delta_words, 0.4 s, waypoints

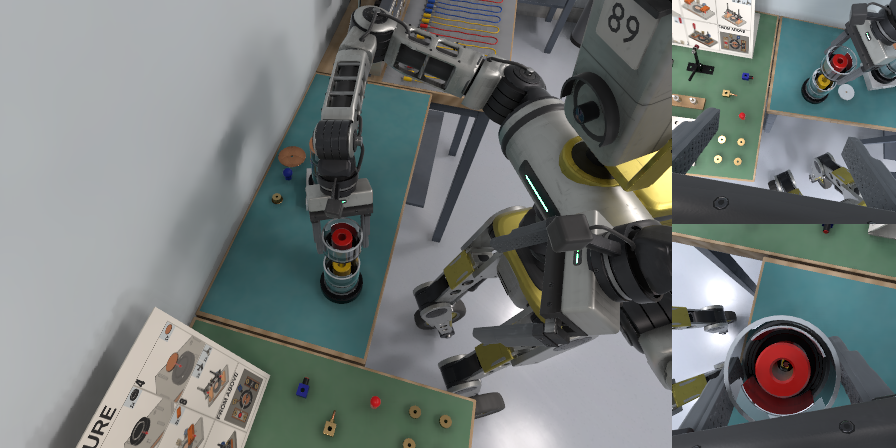R 8 677 395, 6 93 -37, -99 0 -16, 75. L 181 442 199, -56 80 21, 35 0 94, 110. Base. Camera 867, 0 84 54, 100 1 0

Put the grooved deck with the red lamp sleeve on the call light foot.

R down 12 close 12 L right 0 tipaway 0 B500500500
